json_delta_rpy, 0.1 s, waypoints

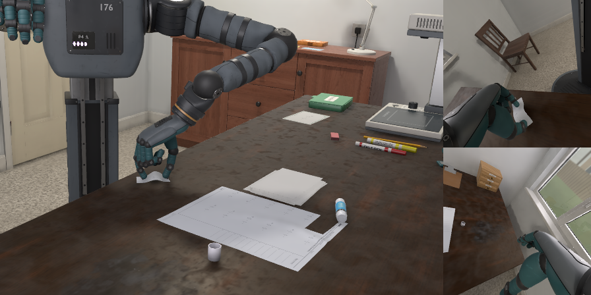R 486 -111 330, 0 0 -100, 100 0 0, 96, tips 15 -12 123, 21 106 124, 4 106 125, -13 107 122, -28 104 102. L 296 110 15, 1 0 -100, 8 100 0, 18, tips 16 -24 124, 15 -71 125, 6 -43 74, -10 -40 66, -22 -39 59. Camera 1354 -75 420, -91 28 -30, 28 96 6

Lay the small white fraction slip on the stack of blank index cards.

{"right": {"position": {"x": -0.2, "y": 0.3, "z": -0.1}}, "left": {"position": {"x": -3.4, "y": -29.7, "z": -3.2}, "rotation": {"roll": 0.0, "pitch": 0.0, "yaw": -2.7}, "thumb": {"thumb_x": -1.7, "thumb_y": -0.8, "thumb_z": -0.4}, "index": {"index_x": -0.5, "index_y": -3.3, "index_z": 0.3}, "middle": {"middle_x": -0.1, "middle_y": 0.0, "middle_z": 0.1}, "ring": {"ring_x": -0.1, "ring_y": -0.1, "ring_z": -0.3}, "little": {"little_x": 0.2, "little_y": 0.0, "little_z": 0.1}}}
